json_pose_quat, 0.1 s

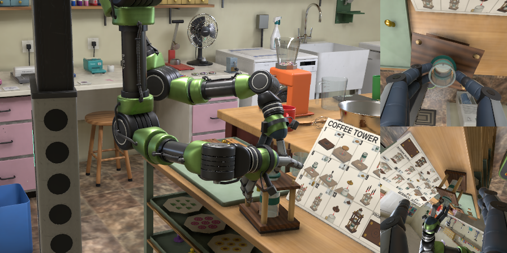R 379 -442 226, 57 54 -62, -81 22 -55, 126, tips 0 -75 146, 12 74 147, -12 74 147. L 483 -220 180, -1 2 -100, 13 -99 -2, 40, tips 0 28 145, 12 -29 146, -12 -29 146. Base. Camera -198 -1606 725, 28 92 -27, 96 -29 2
{"right": {"position": [0.379, -0.442, 0.226], "rotation": [0.434, -0.625, 0.649, -0.005], "gripper": 0.126, "thumb": [0.000, -0.075, 0.146], "index": [0.012, 0.074, 0.147], "middle": [-0.012, 0.074, 0.147]}, "left": {"position": [0.483, -0.220, 0.180], "rotation": [0.009, -0.998, -0.067, 0.006], "gripper": 0.040, "thumb": [0.000, 0.028, 0.145], "index": [0.012, -0.029, 0.146], "middle": [-0.012, -0.029, 0.146]}, "base": [0.000, 0.000, 0.000]}

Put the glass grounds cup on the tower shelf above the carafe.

{"right": {"position": [0.379, -0.442, 0.225], "rotation": [0.433, -0.625, 0.649, -0.005]}, "left": {"position": [0.483, -0.221, 0.171], "gripper": 0.025, "thumb": [0.000, 0.014, 0.141], "index": [0.012, -0.017, 0.144], "middle": [-0.012, -0.016, 0.143]}}
